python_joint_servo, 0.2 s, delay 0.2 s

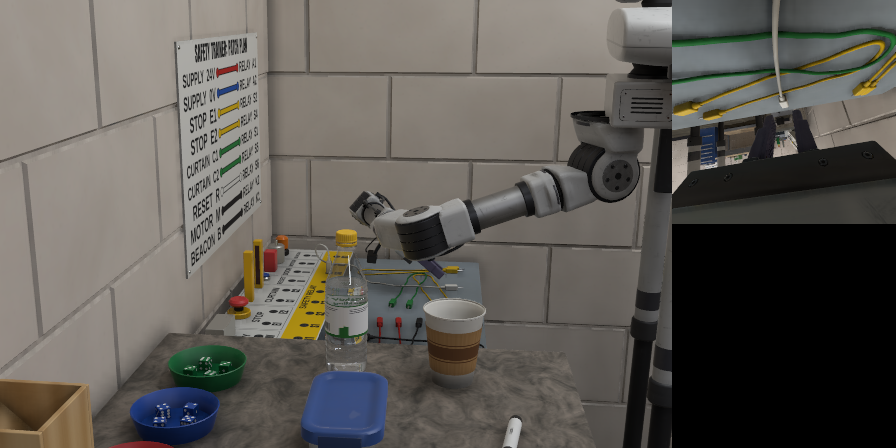R joints -26 72 94 91 -119 -95 -80, 575 -238 49, -72 -17 -67, 23 -97 0, 25. Torso joints 684. Base. Camera 363 1634 641, 23 -94 -25, -97 -24 0
arm.servo_j([-0.450, 1.264, 1.648, 1.594, -2.085, -1.652, -1.403])
arm.gripper.move(0.025)
torso.move(0.684)
base.move(0.000, 0.000, 0.000)

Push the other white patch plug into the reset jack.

arm.servo_j([-0.454, 1.247, 1.661, 1.616, -2.069, -1.632, -1.416])
